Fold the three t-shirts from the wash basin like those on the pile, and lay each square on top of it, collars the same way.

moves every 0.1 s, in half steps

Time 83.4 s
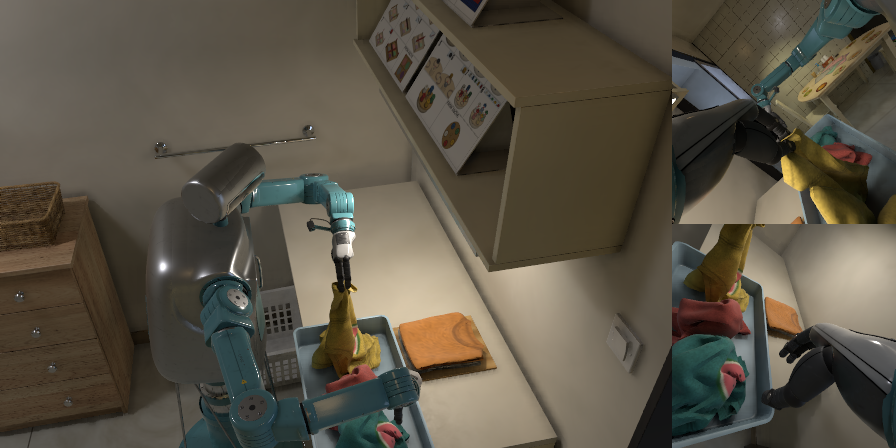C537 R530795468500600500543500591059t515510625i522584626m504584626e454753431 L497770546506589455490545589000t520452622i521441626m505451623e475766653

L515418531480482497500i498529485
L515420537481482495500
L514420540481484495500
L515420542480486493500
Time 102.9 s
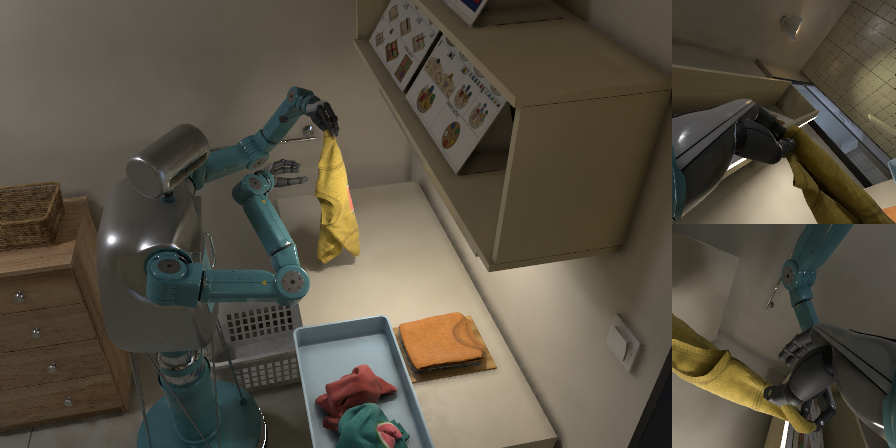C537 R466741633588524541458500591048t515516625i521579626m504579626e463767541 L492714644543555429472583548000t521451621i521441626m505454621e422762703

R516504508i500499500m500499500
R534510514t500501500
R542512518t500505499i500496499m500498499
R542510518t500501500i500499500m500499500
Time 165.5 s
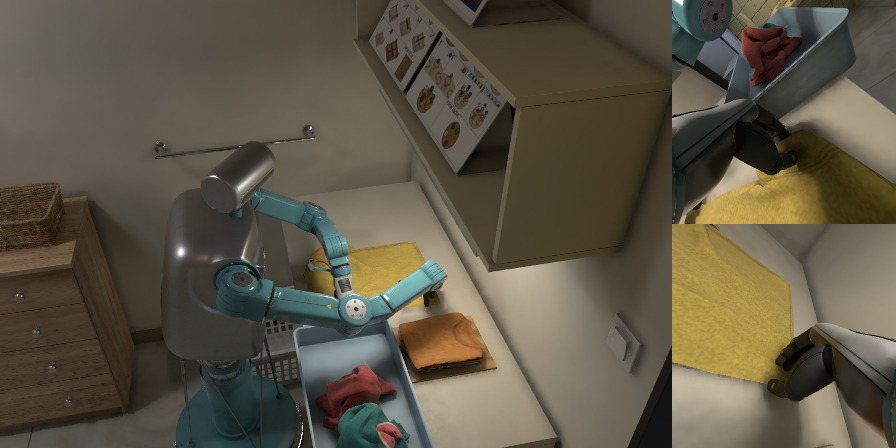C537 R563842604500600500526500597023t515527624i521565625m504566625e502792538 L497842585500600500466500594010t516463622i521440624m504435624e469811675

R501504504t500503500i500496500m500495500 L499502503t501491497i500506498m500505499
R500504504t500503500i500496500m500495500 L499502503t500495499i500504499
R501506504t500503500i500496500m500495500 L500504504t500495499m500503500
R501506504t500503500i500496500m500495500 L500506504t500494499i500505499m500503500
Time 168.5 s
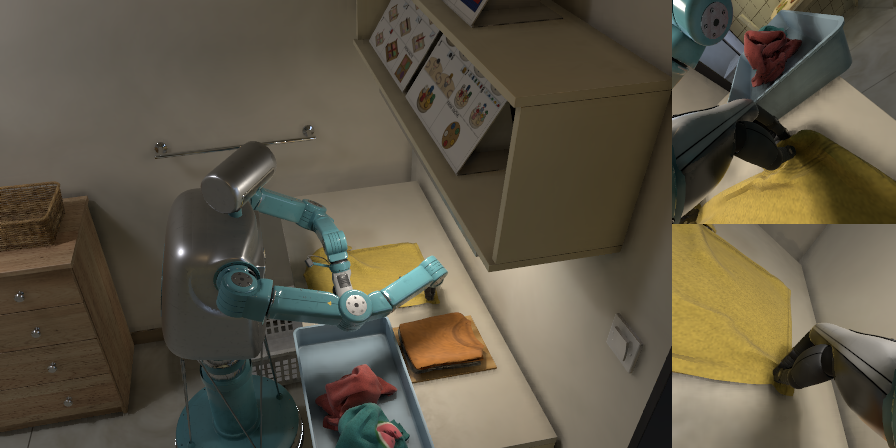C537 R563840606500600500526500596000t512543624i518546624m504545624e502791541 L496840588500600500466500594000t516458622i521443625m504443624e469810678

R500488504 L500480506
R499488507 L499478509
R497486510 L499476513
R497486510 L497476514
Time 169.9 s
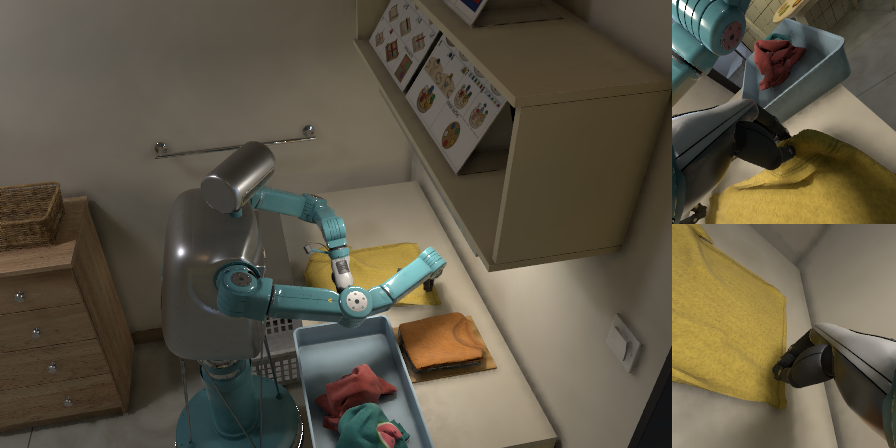C537 R563835609500600500526500597000t513545623i519550625m505550625e503788542 L495830593500600500466500594000t516458622i521443625m504443624e471806681

Rt504514495
Rt503510497i500492497m500497499
Rt503511496i499493497m500497498
Rt503509497i499494498m500497499
R499498496t503507497i499495498m500498499 L500498504
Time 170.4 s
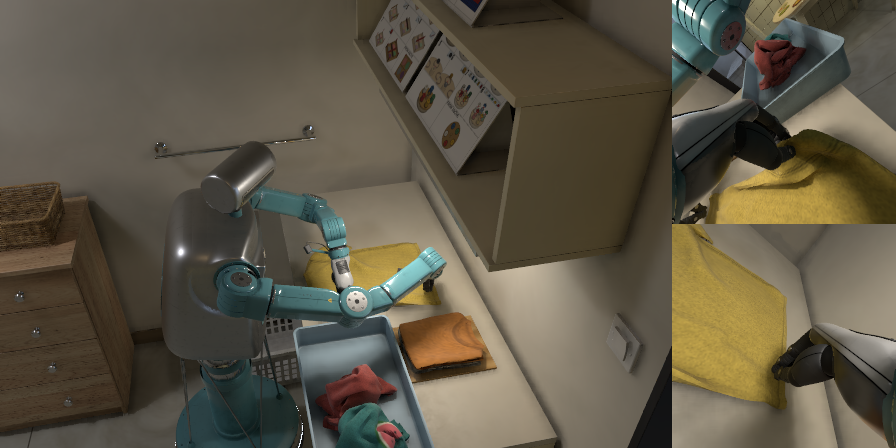C537 R563835609500600500526500597000t513545624i521550625m504550625e503788542 L495830593500600500466500594000t516458622i521443625m504443624e471806681

R496492489t502502499i499498499m500501500 L497492514
R493486481t502498500i500505501m500502500 L496486523
R492484480t502490500i500510500m500510500 L496484527
R492484480t502496500i500506500m500504500 L496484527
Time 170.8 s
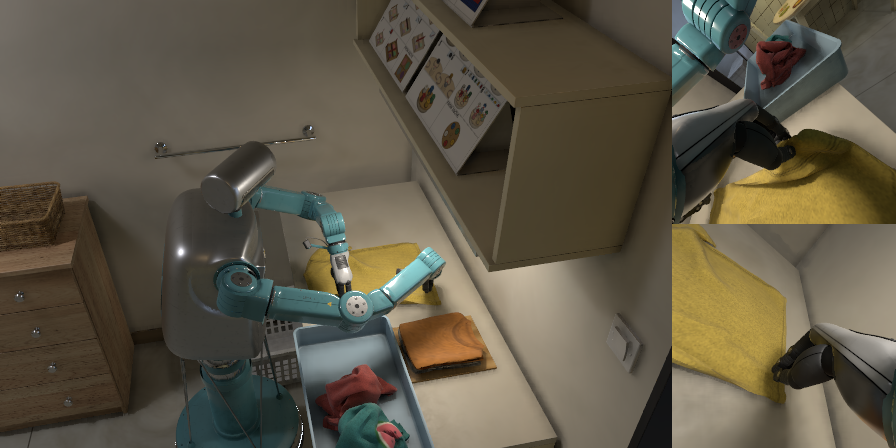C537 R561832606500600500526500596000t513542624i521552626m504553625e503789537 L495828597500600500466500594000t516458622i521443625m504443624e470805685

R492484480t502492500i500509500m500507500 L496486527
R492486480t500498500i500504500m500501500 L494488528
R493488481t500493500i500508500m500507500 L495492530
R493490483t500496500i500503499m500503500 L496496532
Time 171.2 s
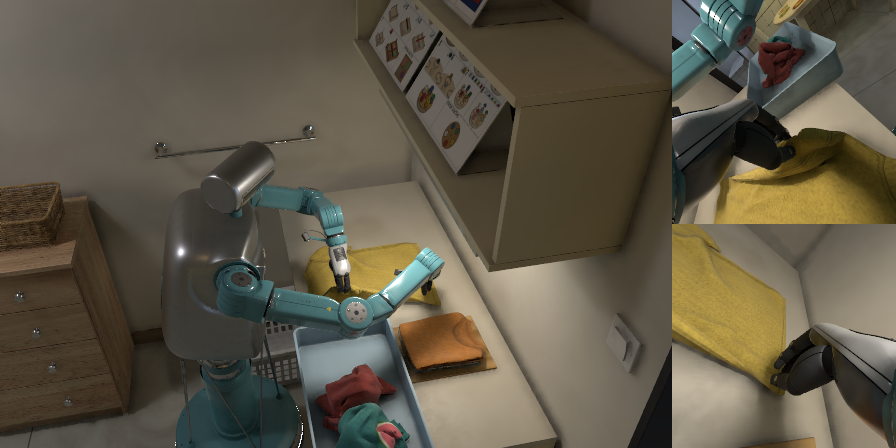C537 R560829601500600500526500596009t515535624i521559625m504559625e502789531 L494825603500600500466500594000t516458622i521443625m504443624e468804690

R496490484t500492500i500508500m500508500 L494500533
R496492484t500497500i500503500m500503500 L495504535
R496492484t500492500i500507500m500508500 L495504535
R494494485t500497500i500503500m500503500 L496506532
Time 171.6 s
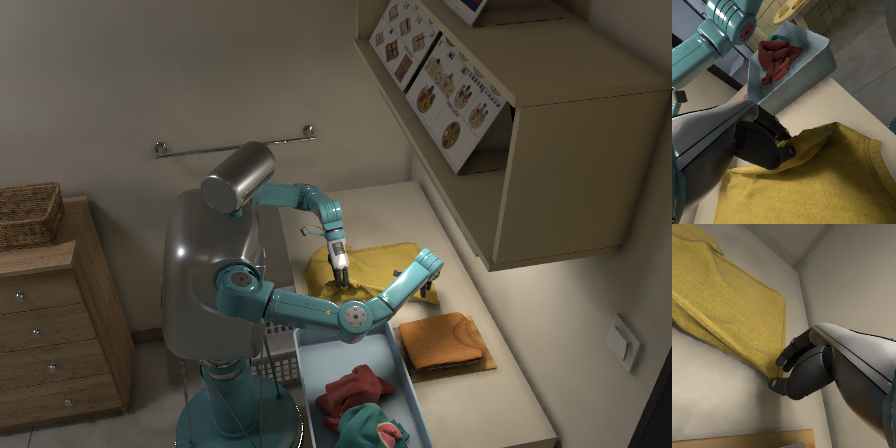C537 R559828598500600500526500597022t515529624i521566625m504565625e502789528 L493826610500600500466500594000t516458622i521443625m504443624e463803696

R497496486t500492500i500508500m500508500 L495508530
R496500491t500497500i500503500m500503500 L494512528
R499500492t500493500i500506500m500506500 L494516528
R499500492t500497500i500502500m500502500 L495516526
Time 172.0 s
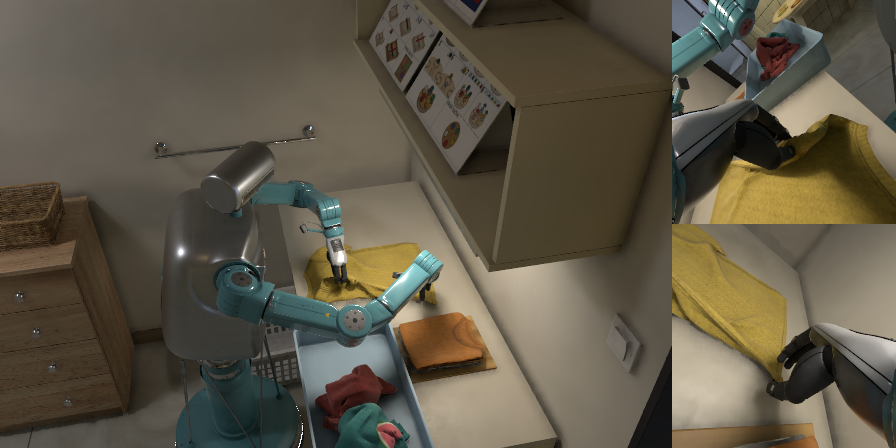C537 R558827596500600500526500597033t515523624i521571625m504571625e502789525 L492828615500600500466500594000t516458622i521443625m504443624e459804701

R498498490t500495500i500505500m500505500 L497516525
R496498491i500503500m500503500 L496516523
hold
L500502504
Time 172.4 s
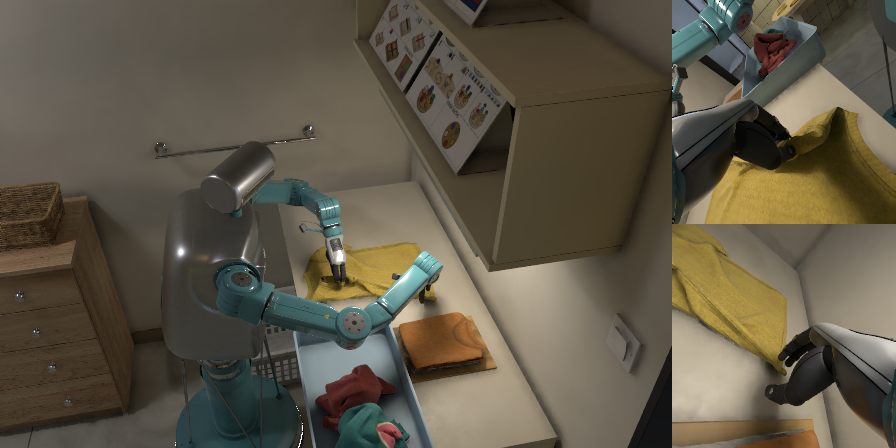C537 R557827594500600500526500597043t515518624i521576625m504576625e501789524 L491831620500600500466500594000t516458622i521443625m504443624e455804705

hold
hold
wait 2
R503510514t501501500
R508518529i500498500m500498500
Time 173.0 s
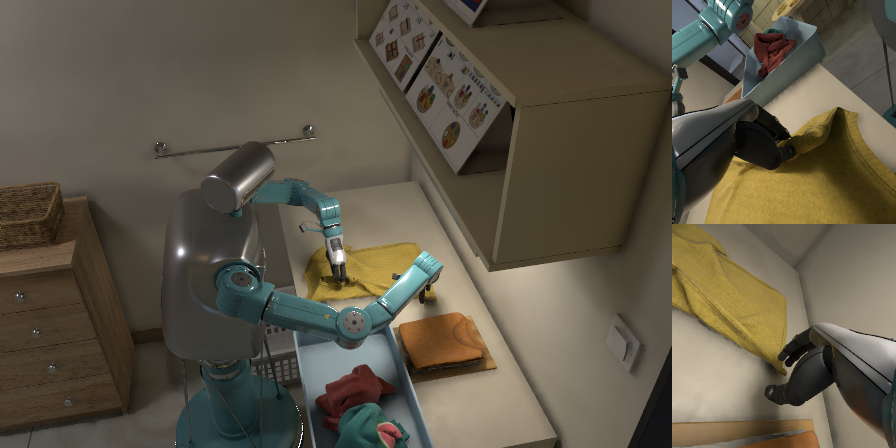C537 R558827595500600500526500597043t515518624i521576625m504576625e501789525 L491831620500600500466500594000t516458622i521443625m504443624e455804705

R509522537t501504500m500499500
R510520535t500502500m500498500
R508520529t500503500i500499500
R506520526t500508499i500494499m500497499
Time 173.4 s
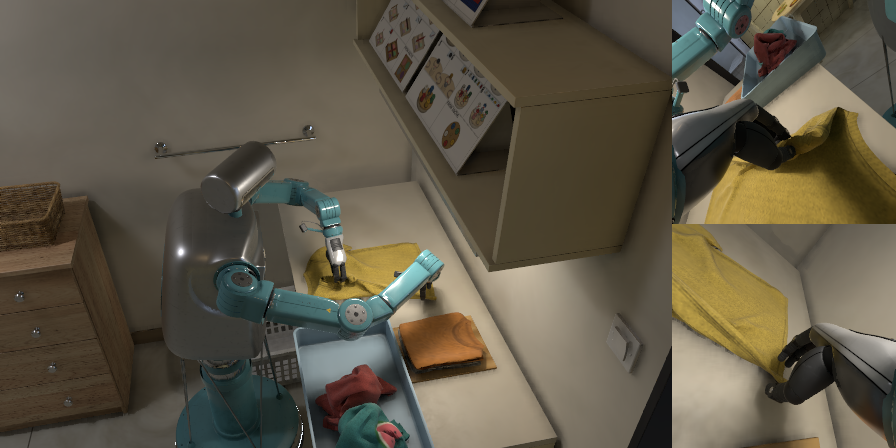C537 R559832602499600500526500597039t515521624i521574625m504575625e502790533 L491831620500600500466500594000t516458622i521443625m504443624e455804705

R503524518t500501500i500499500m500499500
R503526512t500506500i500496500m500498500
R500528504t500496501i500502501m500500501
R499528503
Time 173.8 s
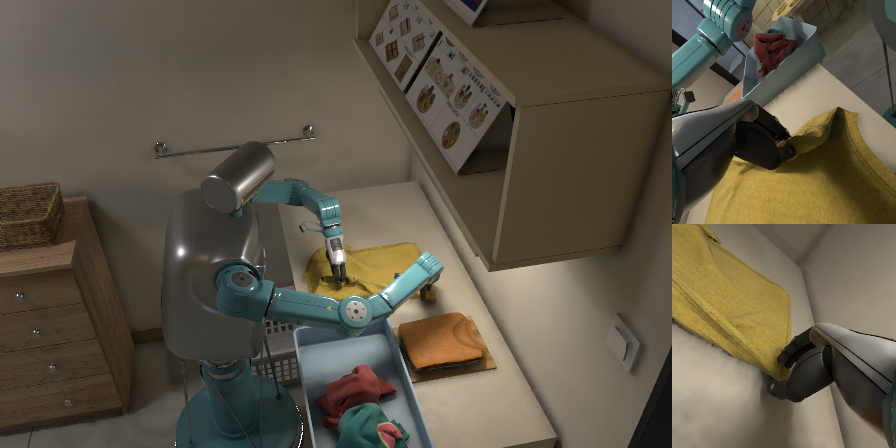C537 R560837605500600500526500597032t515525624i521571625m504573625e502792536 L491831620500600500466500594000t516458622i521443625m504443624e455804705

R499526503
R499524503
R500516500
Rt500499500
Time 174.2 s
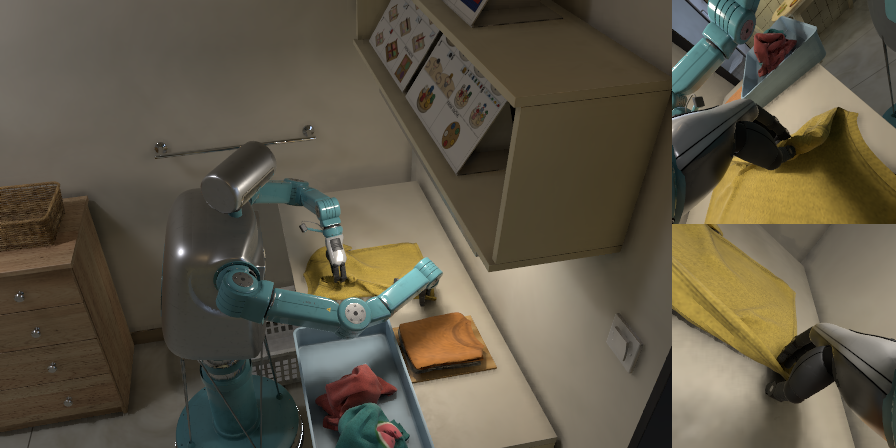C537 R560842605500600500526500597037t515521625i521573626m504573625e501794537 L491831620500600500466500594000t516458622i521443625m504443624e455804705

hold
hold
R500502500t500506500i500494500m500495500
hold
Ri500494500m500495500
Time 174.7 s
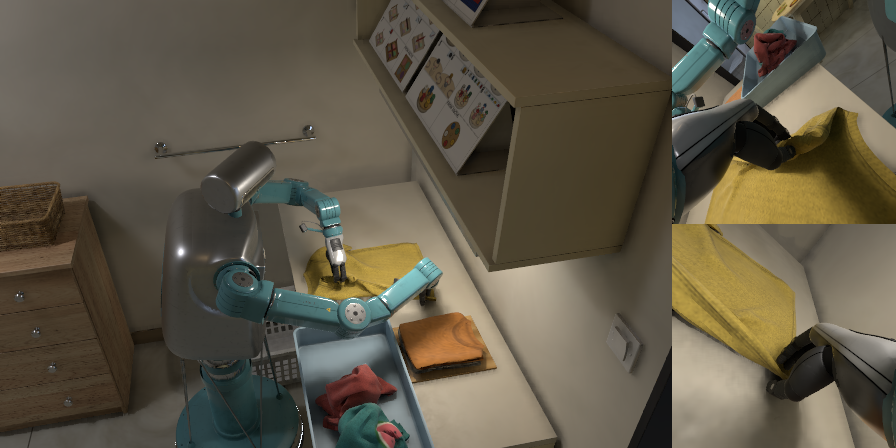C537 R560842606500600500526500597028t515525625i521568626m504569625e501794537 L491831620500600500466500594000t516458622i521443625m504443624e455804705

Rt500505500i500494500m500495500
Rt500505500i500494500m500495500
Ri500494500m500495500
Rt500504500i500493500m500495500
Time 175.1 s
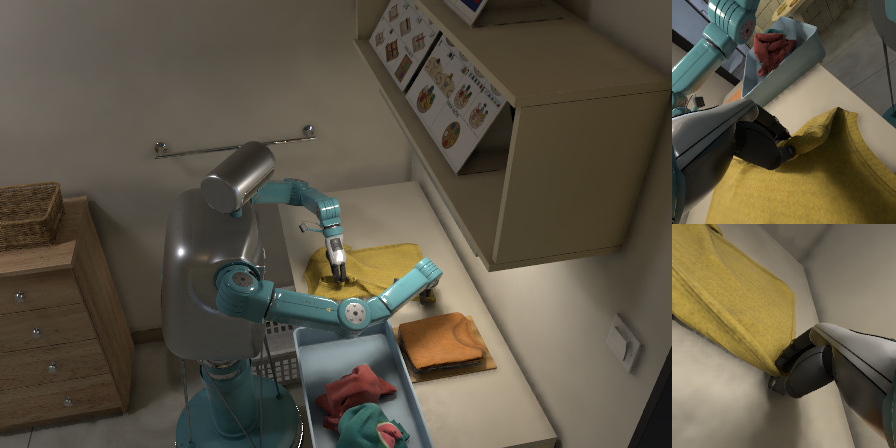C537 R560842606500600500526500597017t515530625i521562626m504563625e501794537 L491831620500600500466500594000t516458622i521443625m504443624e455804705

Rt500505500i500493500m500495500
Ri500493499m500495500
Rt500505500i500492499m500495500
Rt500505500i500493500m500495500
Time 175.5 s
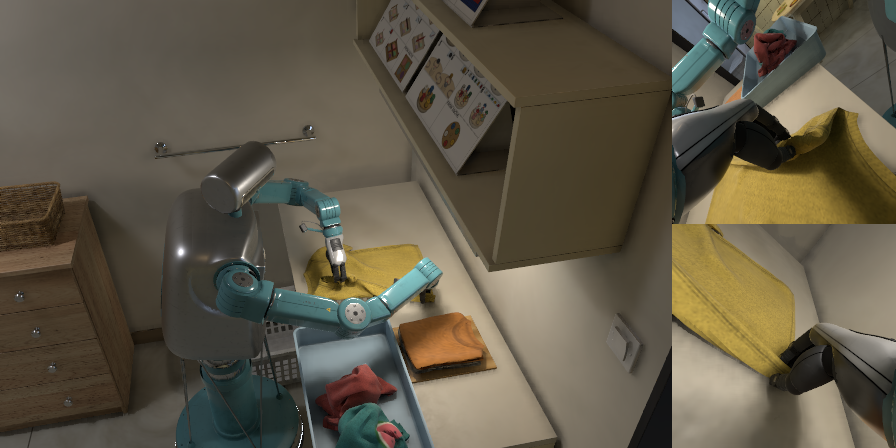C537 R560842606500600500526500597007t516535625i521555626m504558625e501794537 L491831620500600500466500594000t516458622i521443625m504443624e455804705

Rt500505500i500494500m500495500
Rt500506500i500493499m500495500
Rt500507499m500495500
Rt500508499m500495500
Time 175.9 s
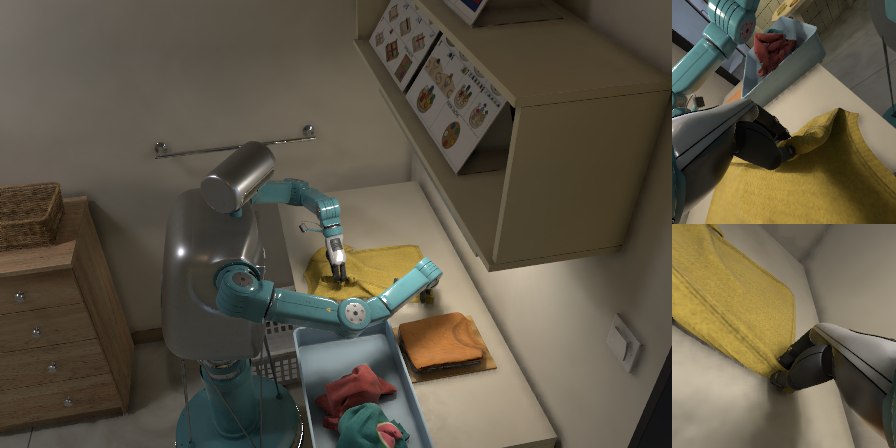C537 R560842606500600500526500597000t515537626i522551626m504552626e501794537 L491831620500600500466500594000t516458622i521443625m504443624e455804705

Rt500504499i500497499m500494500
Rt500508498i499495498m500498499
Rt501516495i498489496m500496497
Rt502523491i498485494m501495496
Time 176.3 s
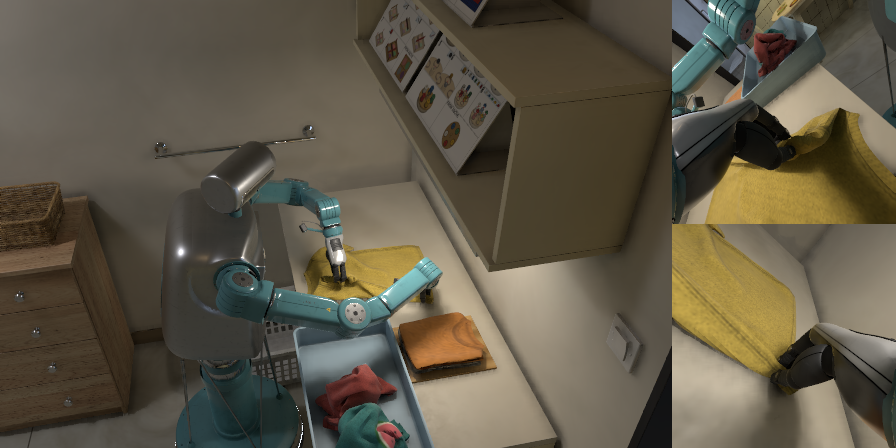C537 R560842605500600500526500597000t515539626i521552626m504550625e501794537 L491831620500600500466500594000t516458622i521443625m504443624e455804705

Rt502523491i498484494m501494497
Rt502523491
Rm500494497
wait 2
R501490504 L501502502
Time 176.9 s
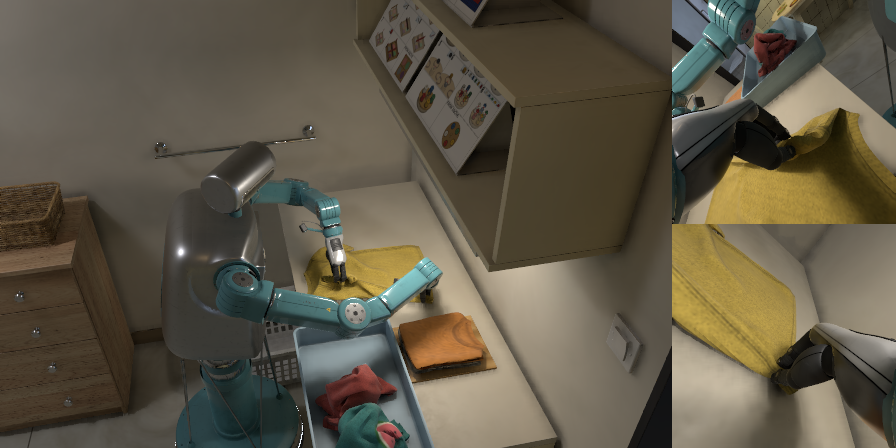C537 R560842605500600500526500597000t515539625i521550626m504549625e501794537 L491831620500600500466500594000t516458622i521443625m504443624e455804705

R500480506
R502474510e507482501 L501504502
R502474510 L500504500
R503476514500502500500 L500504500
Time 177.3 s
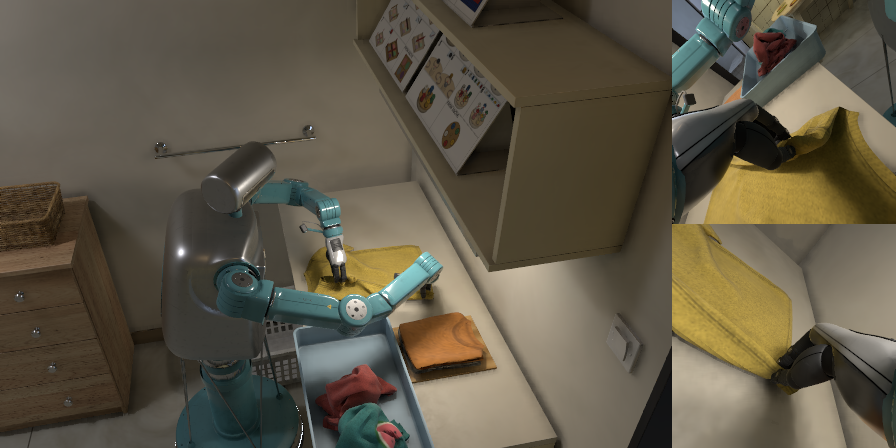C537 R560837607500600500526500597000t515539625i521550625m504549625e502791538 L491832620500600500466500594000t516458622i521443625m504443624e455805705

R501480519500506500500 L499504498
R501484519500508500500 L499504498
R502486521500508500500 L499504498
R500488522500508500500 L500506500
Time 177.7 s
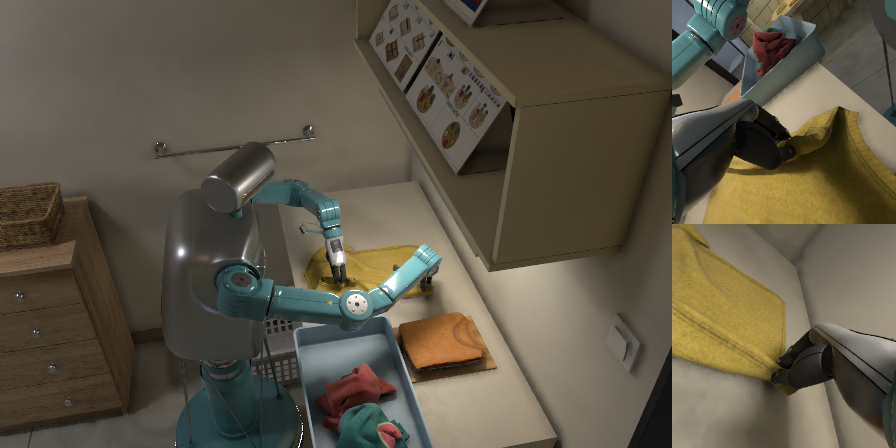C537 R560834610500600500530500595000t515539625i521550625m504549625e503789540 L491832620500600500466500594000t516458622i521443625m504443624e454805705

R501488523499508498500 L500506500
R499492524499508498500 L502506499
R499498524500508500500 L502506499
R499504524500508500500 L502508499
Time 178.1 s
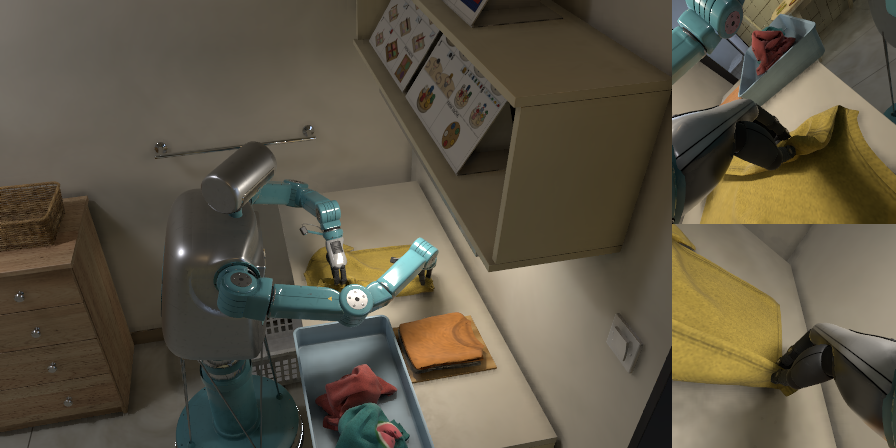C537 R560832616500600499536501593000t515539625i521550625m504549625e503788543 L491834620500600500466500594000t516458622i521443625m504443624e454806705

R500506526500508500500 L502508499
R498508527500508500500 L501506497
R499508524502508499500 L499506498
R498512522 L499506498
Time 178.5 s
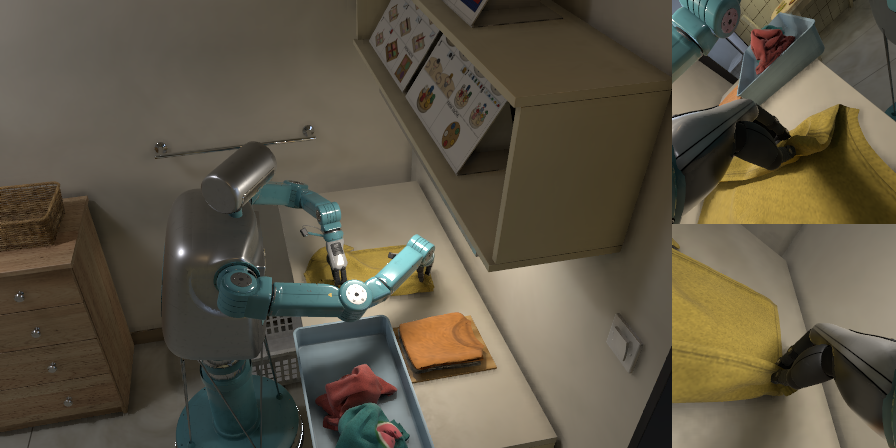C537 R560833621500600500542500591000t515539625i521550625m504549625e502788548 L491835620500600500466500594000t516458622i521443625m504443624e454807705

R499514518 L499508498
R496514517 L499508498
R496514517 L500506500
R498516516 L500506500
